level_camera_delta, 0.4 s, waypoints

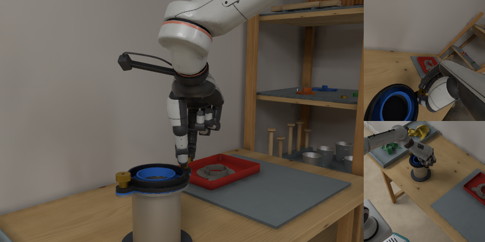R 5 215 764, -1 100 4, 14 -4 99, 14, tips 21 47 176, 33 82 177, 9 82 177, -14 61 79, -31 60 72. Base. Camera 404, 0 18 98, 100 0 0

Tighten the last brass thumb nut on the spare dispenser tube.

R500500500499591498486t503525492i498490497m499489496r500500500l501499500 B500499500
